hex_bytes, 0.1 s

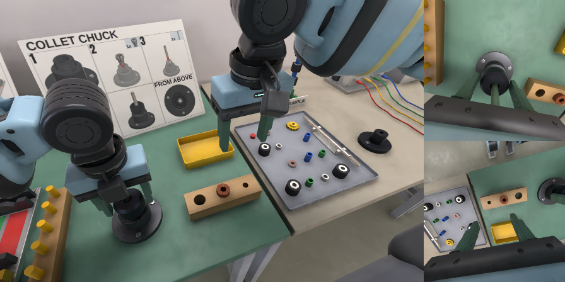R 58 254 266, 0 100 0, -94 0 -34, 66. L -160 357 196, 0 100 0, 93 0 38, 64. Base. Camera 1231, 0 70 72, 100 0 0

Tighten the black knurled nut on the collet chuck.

8008008008008008006638018007FC7FE8025476A6800800800
